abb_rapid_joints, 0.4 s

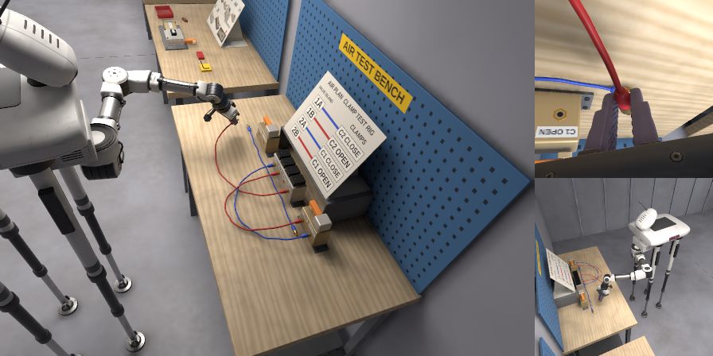R joints -76 102 92 104 -76 -66 -56, 798 241 950, 47 19 -86, -38 93 0, 14. Torso joints 611. Base. Camera 298 -894 1880, 38 59 -72, 89 -44 11
MoveAbsJ [-76.2,102.4,92.1,104.4,-76.4,-66.1,-56.1], vmax, fine, tool0;
g_MoveTo 14.5;
Set_torso [610.9];
Set_base [0.0,0.0,0.0];

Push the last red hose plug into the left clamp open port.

MoveAbsJ [-76.2,99.7,90.7,104.4,-81.2,-62.2,-38.2], vmax, fine, tool0;
g_MoveTo 0.0;
Set_torso [610.0];
Set_base [0.1,-0.1,0.0];
